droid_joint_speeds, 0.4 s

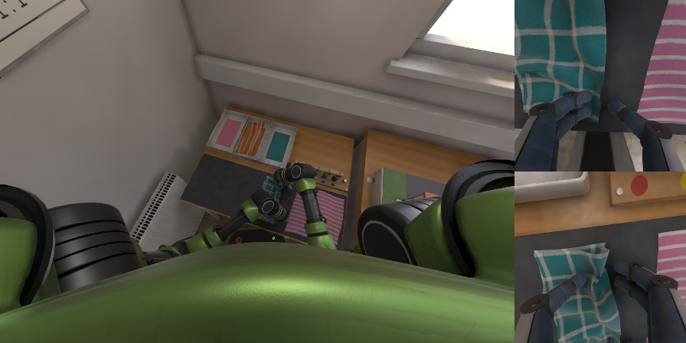R joints -5 -16 110 34 -77 115, 378 -142 25, -2 -4 -100, -39 -92 4, 37, tips 0 -28 145, 12 27 147, -12 27 146. L joints -57 -12 105 35 -71 119, 220 -102 23, 0 -2 -100, -39 -92 2, 21, tips 0 19 145, 12 -19 146, -12 -19 147. Torso joints 698. Base. Head -3 66. Camera 91 -4 877, 41 -2 -91, -5 -100 0

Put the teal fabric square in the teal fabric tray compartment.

[-0.01, 0.00, -0.02, -0.01, 0.01, 0.00, 0.70, 0.000, 0.000, 0.000, 0.000, 0.000, 0.000, 0.000, 0.000, 0.000, 0.00, 0.00, -0.02, 0.00, 0.01, -0.01, 0.86, 0.000, 0.003, 0.003, 0.000, 0.003, 0.000, 0.000, -0.001, 0.003, 0.000, 0.000, 0.000, 0.000, 0.00, 0.00]
